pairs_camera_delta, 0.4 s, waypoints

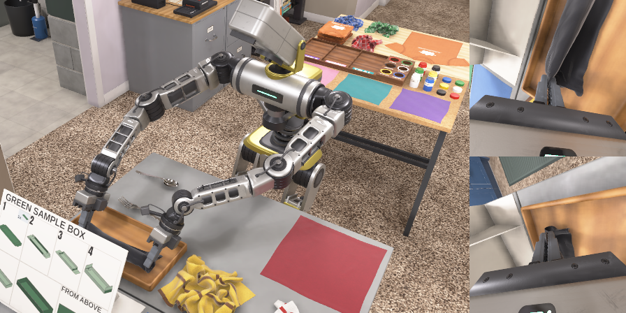R -474 222 1499, -35 93 13, 36 1 93, 4. L -249 308 1405, -49 85 18, 27 -5 96, 4. Base. Camera 1952, 5 -80 -59

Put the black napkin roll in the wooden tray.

R: position x=+6 y=-10 z=+9 rotation rx=-0.1 ry=+0.0 rz=+0.1 grip=-4 | L: position x=+8 y=-10 z=+9 rotation rx=-0.1 ry=+0.0 rz=+0.0 grip=-1 | base forward=+0 left=+0 turn_left=+0.0
